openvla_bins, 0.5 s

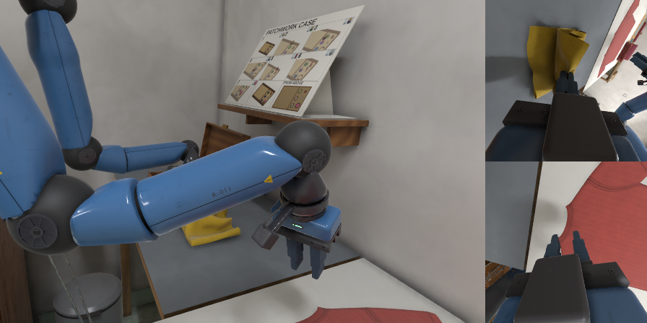R 110 174 503, 14 86 50, 80 20 -56, 28. L -114 147 889, 32 82 -48, 36 -57 -73, 2. Base. Camera 420, 6 -97 -24

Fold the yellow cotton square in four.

128 128 128 128 128 128 75 124 146 136 120 129 122 0 128 128 128
